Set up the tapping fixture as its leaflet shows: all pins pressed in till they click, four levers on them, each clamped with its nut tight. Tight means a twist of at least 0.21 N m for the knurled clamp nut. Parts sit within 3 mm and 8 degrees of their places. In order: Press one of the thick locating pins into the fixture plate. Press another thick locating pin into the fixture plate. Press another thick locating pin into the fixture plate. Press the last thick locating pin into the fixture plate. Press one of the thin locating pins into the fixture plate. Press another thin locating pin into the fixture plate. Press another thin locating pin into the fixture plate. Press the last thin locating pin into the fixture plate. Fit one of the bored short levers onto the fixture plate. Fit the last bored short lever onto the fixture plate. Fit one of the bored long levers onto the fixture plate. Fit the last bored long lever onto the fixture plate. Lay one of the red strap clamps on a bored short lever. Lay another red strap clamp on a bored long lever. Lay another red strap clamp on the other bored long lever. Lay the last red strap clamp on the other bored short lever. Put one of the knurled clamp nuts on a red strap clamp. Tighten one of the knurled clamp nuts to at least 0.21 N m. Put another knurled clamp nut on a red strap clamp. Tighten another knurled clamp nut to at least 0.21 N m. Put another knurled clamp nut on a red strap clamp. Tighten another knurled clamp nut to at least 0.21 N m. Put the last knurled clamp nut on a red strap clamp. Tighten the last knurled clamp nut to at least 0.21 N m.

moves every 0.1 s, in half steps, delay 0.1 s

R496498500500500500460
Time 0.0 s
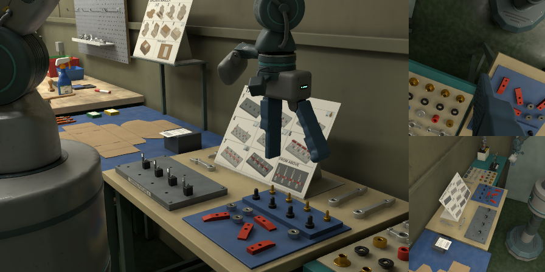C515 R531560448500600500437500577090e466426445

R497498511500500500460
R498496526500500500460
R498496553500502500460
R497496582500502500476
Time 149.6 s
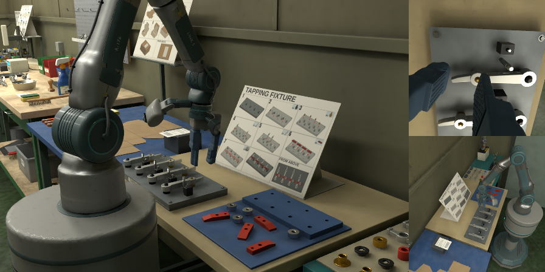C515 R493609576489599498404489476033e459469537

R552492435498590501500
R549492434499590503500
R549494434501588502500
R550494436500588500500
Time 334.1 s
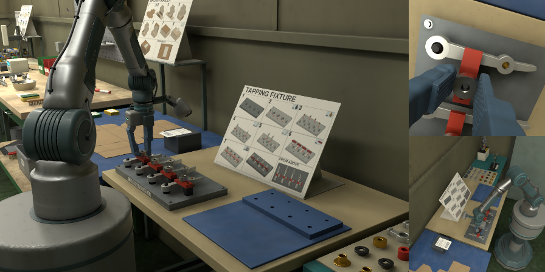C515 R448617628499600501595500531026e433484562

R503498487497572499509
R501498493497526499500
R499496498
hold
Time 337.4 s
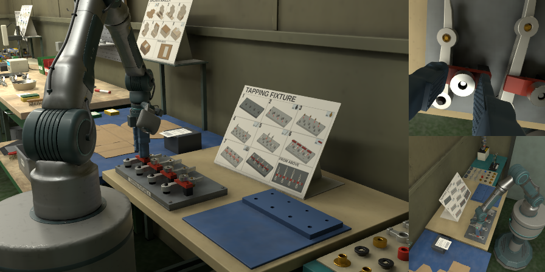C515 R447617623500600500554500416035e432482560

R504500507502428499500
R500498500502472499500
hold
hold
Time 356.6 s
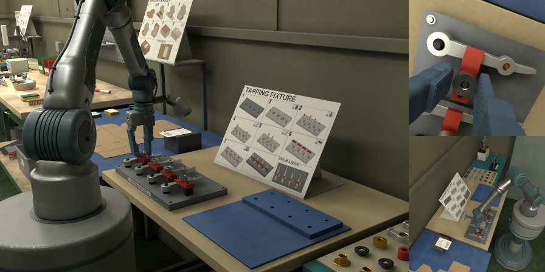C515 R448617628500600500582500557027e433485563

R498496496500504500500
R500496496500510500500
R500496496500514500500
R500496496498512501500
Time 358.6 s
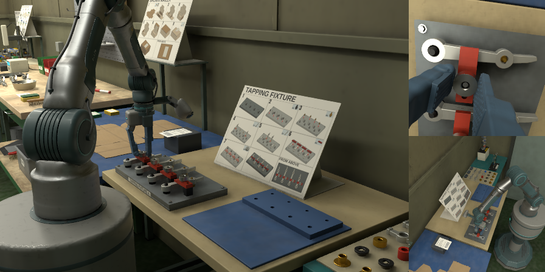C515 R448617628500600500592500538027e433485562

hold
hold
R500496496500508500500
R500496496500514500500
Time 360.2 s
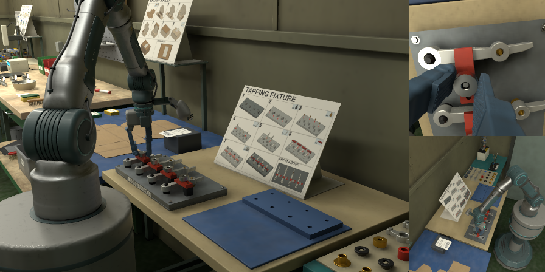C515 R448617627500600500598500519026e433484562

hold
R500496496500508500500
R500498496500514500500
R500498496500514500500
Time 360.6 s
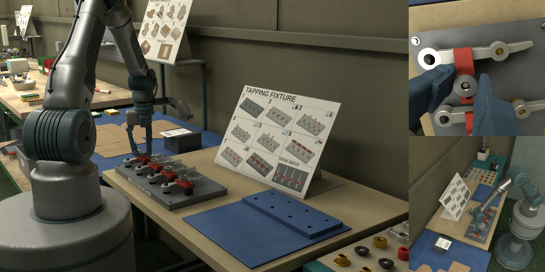C515 R448617627500600500599500516026e433484562

R500498496500512500500
hold
hold
R500498496501508502500
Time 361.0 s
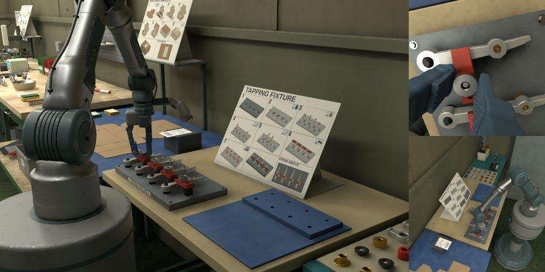C515 R448617627500600500600500509026e433484562

R500496496500514500500
R500496496500514500500
R500496496500510500500
hold
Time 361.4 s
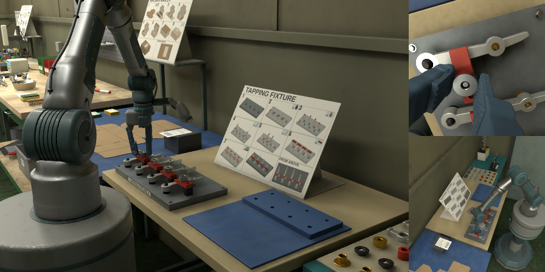C515 R448617626500600500600500503027e433484562

hold
R499498498501502502510
R499498498500502500508
hold
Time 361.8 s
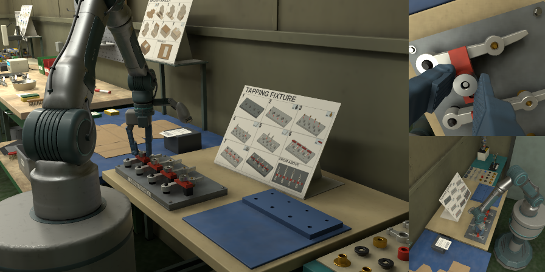C515 R448617626500600500600500501027e433484561

hold
R498496496
hold
hold
hold
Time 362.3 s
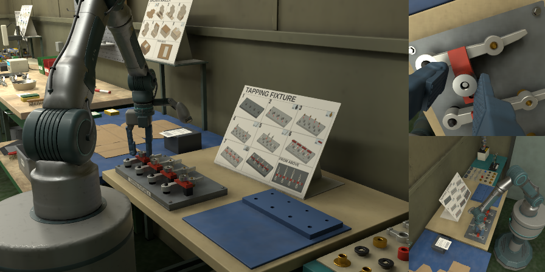C515 R448617626500600500600500500035e433484562

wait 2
R501486497501500502515
R501472497
R501446497500500500500
R501426497
R501408497
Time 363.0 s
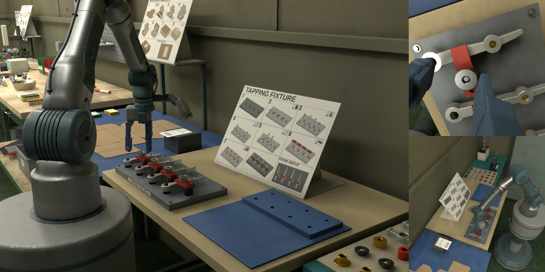C515 R448612626500600500600500500050e432481559

R501404497
R501406497
R499416498
R500438500
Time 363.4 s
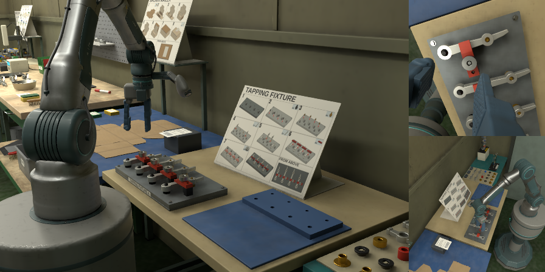C515 R448593626500600500600500500050e430475549

R499462498
R501480497
hold
hold
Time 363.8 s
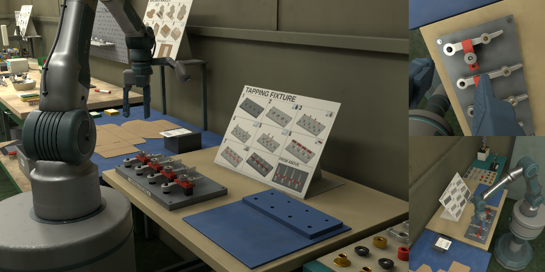C515 R448584626500600500600500500050e429473545

hold
hold
hold
hold
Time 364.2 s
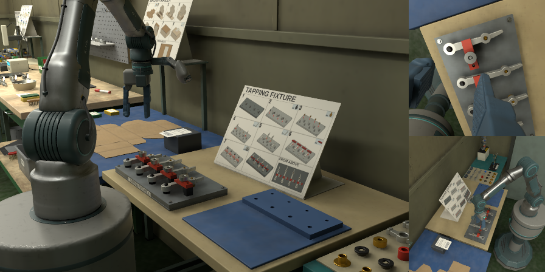C515 R449584626500600500600500500050e429473545

hold
hold
hold
hold
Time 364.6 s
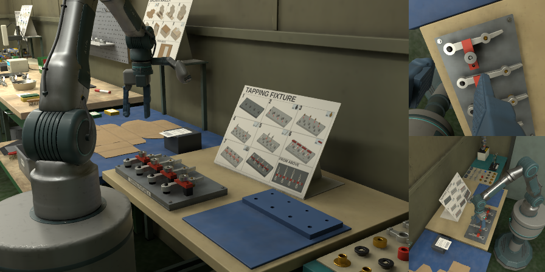C515 R449584626500600500600500500050e429473545

done
